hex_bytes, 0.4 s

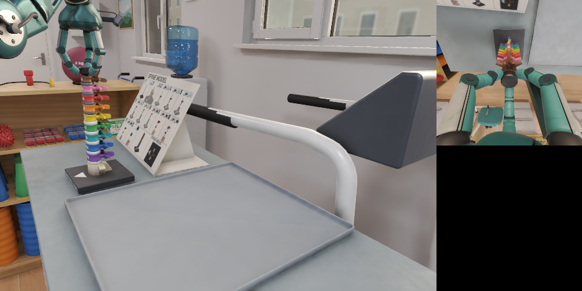R -334 63 780, -1 100 0, 12 0 -99, 27, tips 0 -22 153, 19 11 153, -19 11 153. Base. Camera 1231, 1 31 95, 100 -4 0

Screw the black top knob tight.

7F77FF7FE8047FE822C8E8007A881385882C8207A383681D800800800
